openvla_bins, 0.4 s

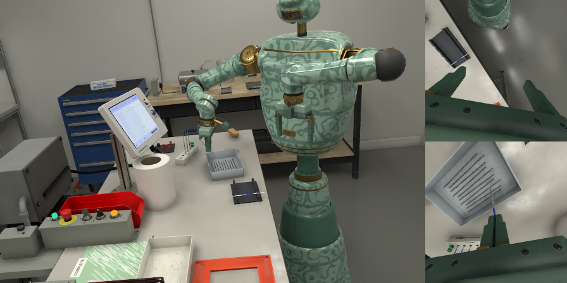R -18 31 1655, 2 87 49, -25 48 -84, 2. L 286 -21 1315, 11 92 37, 74 18 -65, 110. Base. Camera 769, -11 -92 -37

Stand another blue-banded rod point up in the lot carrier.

87 98 185 143 121 182 0 128 128 128 128 128 128 255 128 128 128
